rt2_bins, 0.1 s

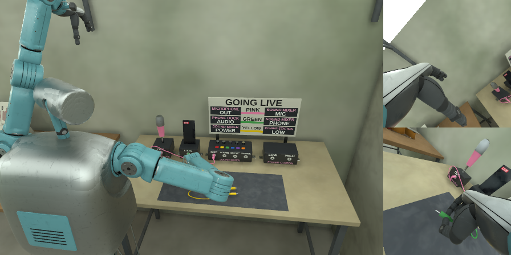R 387 -299 42, -7 16 -99, 90 44 1, 0, tips 18 36 105, 19 56 107, 7 45 63. L 392 30 769, 22 0 -97, -97 0 -22, 96, tips 15 12 123, 21 -106 124, 4 -106 125. Base. Camera -617 -588 967, 84 17 -51, 17 -98 -6

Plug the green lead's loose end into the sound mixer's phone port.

0 136 114 130 129 127 90 255 128 128 128 128 128 128 128 128 128 128 128 128 128 128 128 0 128 128 128 128 128 128 128 128 128 128 128 128
